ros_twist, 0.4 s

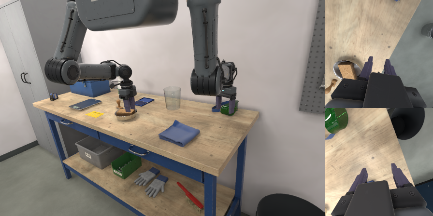R 433 -174 118, -1 0 -100, -32 -95 0, 70. L 180 269 137, 0 0 -100, -98 -18 0, 35. Base. Camera -510 -512 528, 73 58 -37, 60 -80 -8

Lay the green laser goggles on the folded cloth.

right_twist: {linear: {x: 0.000, y: 0.000, z: 0.000}, angular: {x: 0.00, y: 0.00, z: 0.00}}
right_gripper: {position: 0.070}
left_twist: {linear: {x: 0.000, y: 0.000, z: 0.000}, angular: {x: 0.00, y: 0.00, z: 0.00}}
left_gripper: {position: 0.035}
cmd_vel: {linear: {x: 0.017, y: 0.001}, angular: {z: 0.445}}
